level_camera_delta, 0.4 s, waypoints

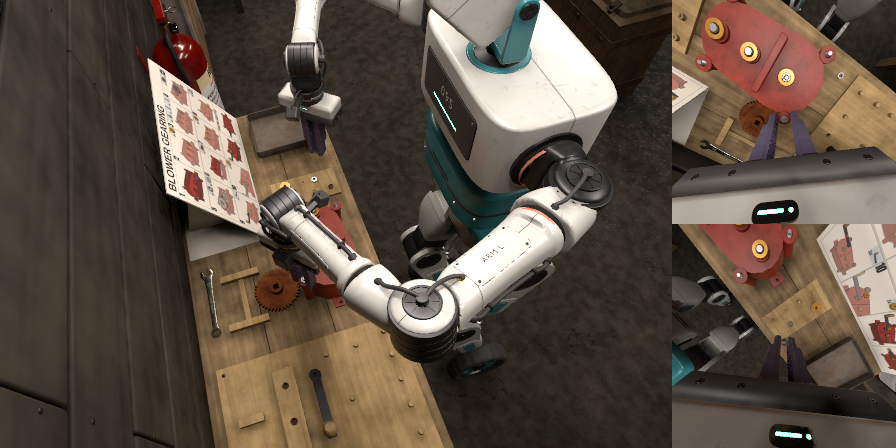R -108 876 760, 0 100 0, -90 0 44, 12. L -133 909 437, 0 100 0, 85 0 -53, 25. Base. Camera 1824, -6 85 53, 100 7 0

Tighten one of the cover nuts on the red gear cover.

R510498466500489500488 L512476498500483500500 B500500500
